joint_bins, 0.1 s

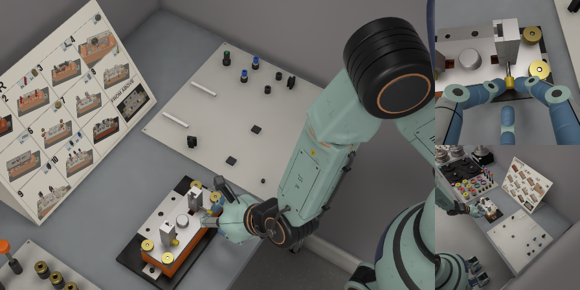R joints -44 25 138 -117 41 -78, 385 210 66, 68 -7 -73, -46 -82 -35, 25, tips 0 -10 145, 12 10 148, -31 18 147. Torso joints 287. Base. Camera 47 704 1153, 32 -49 -81, -83 -56 0

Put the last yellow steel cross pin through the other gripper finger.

128 128 127 128 128 127 19 128 128 128 128 128 128 128 128 128 128 128 128 128
